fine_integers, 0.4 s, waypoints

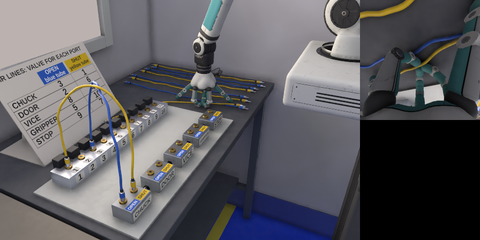R 548 -208 860, 0 0 -100, -30 95 0, 5, tips 0 -12 133, 113 -37 129, 7 8 133, -6 7 133, -113 -36 129. Base. Camera 54 900 1442, 42 -77 -47, -88 -47 -1
54787,-20756,85966,-4750,31044,-62,457,0,-1181,13292,11271,-3674,12929,660,773,13283,-585,669,13298,-11255,-3635,12939,0,0,0

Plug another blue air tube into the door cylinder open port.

54753,-20708,86629,-4733,31067,-33,0,0,19,12492,10289,-3366,13753,60,-27,12583,15,-31,12598,-10231,-3300,13800,0,3,-3
